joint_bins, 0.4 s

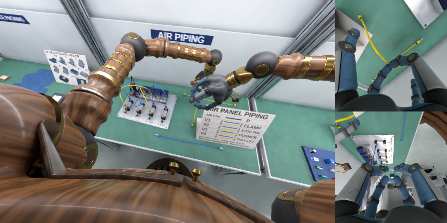R joints 56 105 -96 136 109 -41 -62, 472 -34 401, -3 58 -82, -68 58 44, 27, tips 0 -23 179, 24 0 178, 0 23 179, -23 0 179. L joints 10 87 -103 80 89 -76 -22, 708 -84 207, 1 0 -100, 5 100 0, 0, tips 0 7 164, 116 0 177, 0 -10 164, -116 0 177. Torso joints 446. Base. Camera 103 15 874, 49 13 -86, 25 -97 0

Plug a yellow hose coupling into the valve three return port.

129 130 131 128 132 127 127 36 128 128 128 128 128 128 128 128 128 128 128 128 131 142 136 135 139 118 129 0 128 128 128 128 128 128 128 128 128 128 128 128 123 128 128 128
